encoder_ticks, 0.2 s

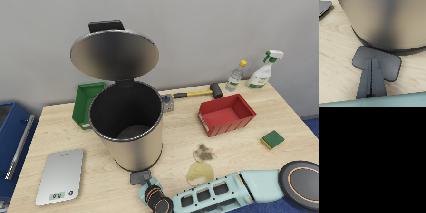R joints -15 101 64 77 23 -55 100, 572 556 13, 69 39 -61, 50 -87 0, 0. Torso joints 356. Camera 397 495 749, 59 -11 -80, -18 -98 0
1881,3193,2775,2920,2315,1425,3180,0,356

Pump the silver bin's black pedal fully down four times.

1884,3188,2775,2928,2329,1424,3175,0,356
